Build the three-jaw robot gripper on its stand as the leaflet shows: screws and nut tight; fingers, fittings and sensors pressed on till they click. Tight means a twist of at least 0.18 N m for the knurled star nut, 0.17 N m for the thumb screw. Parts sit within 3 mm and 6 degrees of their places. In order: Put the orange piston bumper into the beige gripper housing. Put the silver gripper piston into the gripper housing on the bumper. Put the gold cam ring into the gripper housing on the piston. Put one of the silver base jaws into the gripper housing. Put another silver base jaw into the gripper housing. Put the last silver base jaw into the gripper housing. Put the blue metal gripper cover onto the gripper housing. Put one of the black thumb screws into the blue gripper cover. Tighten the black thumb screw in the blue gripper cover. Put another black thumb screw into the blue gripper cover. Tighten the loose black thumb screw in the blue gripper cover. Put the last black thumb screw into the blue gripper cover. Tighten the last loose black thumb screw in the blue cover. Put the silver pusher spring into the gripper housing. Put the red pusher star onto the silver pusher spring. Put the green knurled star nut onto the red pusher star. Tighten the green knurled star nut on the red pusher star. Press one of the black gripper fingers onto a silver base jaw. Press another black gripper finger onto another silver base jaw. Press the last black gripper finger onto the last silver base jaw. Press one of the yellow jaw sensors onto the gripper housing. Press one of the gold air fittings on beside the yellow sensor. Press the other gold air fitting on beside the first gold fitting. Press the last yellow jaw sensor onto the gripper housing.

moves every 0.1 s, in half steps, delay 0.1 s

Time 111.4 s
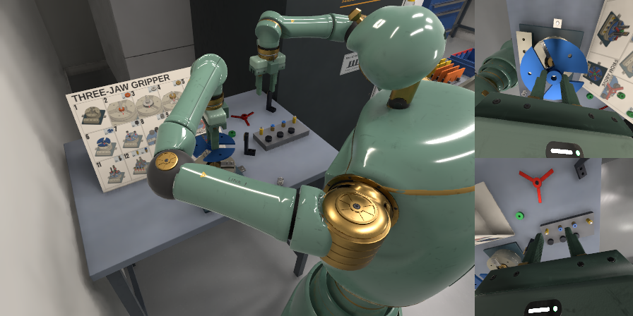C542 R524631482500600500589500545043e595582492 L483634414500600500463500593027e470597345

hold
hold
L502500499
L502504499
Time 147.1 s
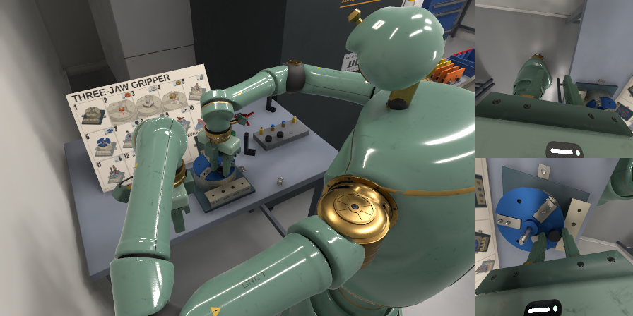C542 R487652403500600500589500454031e541600452 L468630345500600500463500593038e477597276

R502498499500388500500
R502500499500388500500
R502500499500386500500
R500498500500386500500
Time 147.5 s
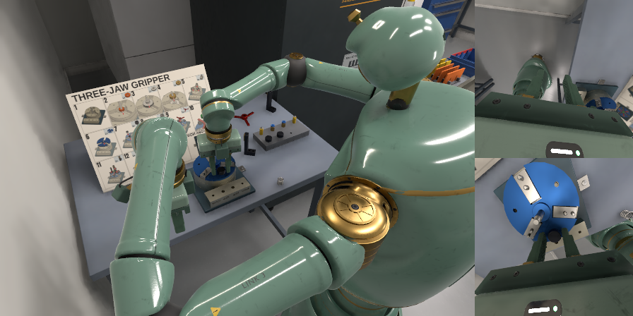C542 R487652403500600500594500534031e541595452 L468630345500600500463500593038e477597276

R500498500500388500500e502488499
R500498500500388500500
R502498499500388500500
R502498499500388500500
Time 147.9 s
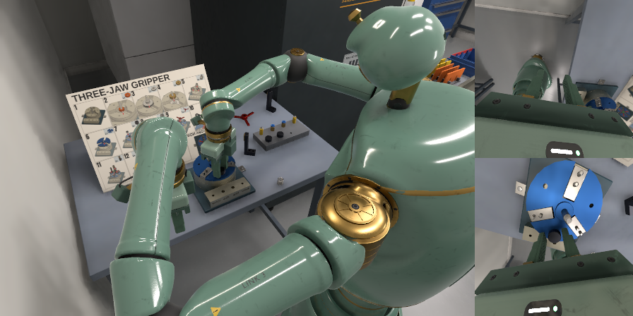C542 R487652403500600500537500593031e541591451 L468630345500600500463500593038e477597276

R502500499499388498500
R500500500499388498500
R500498500498388501500
R503498501498388501500
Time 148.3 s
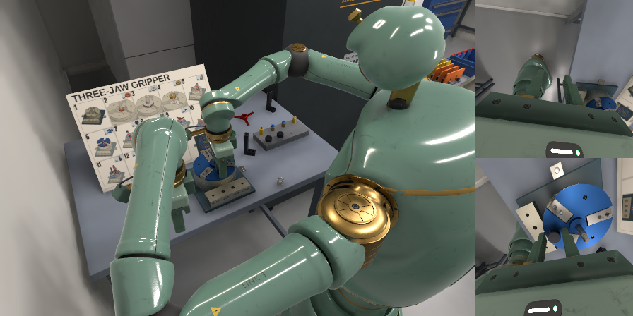C542 R487652403500600500457500590031e541588451 L468630345500600500463500593038e477597276

R503498501500386500500
R500498500500386500500
R499500498500388500500
R502500499500388500500
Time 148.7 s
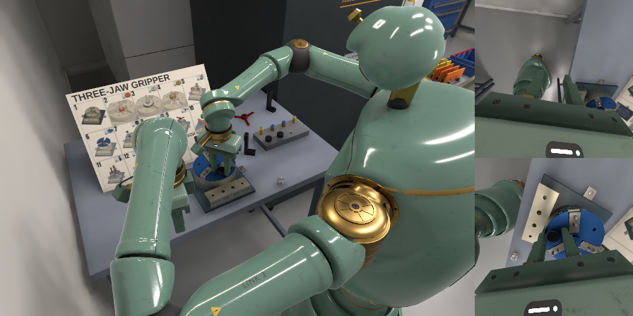C542 R487652403500600500404500528031e541585450 L468630345500600500463500593038e477597276

R502498499499388498500
R502498499499388498500
R500500500500388500500
R501500502500386500500e500498500
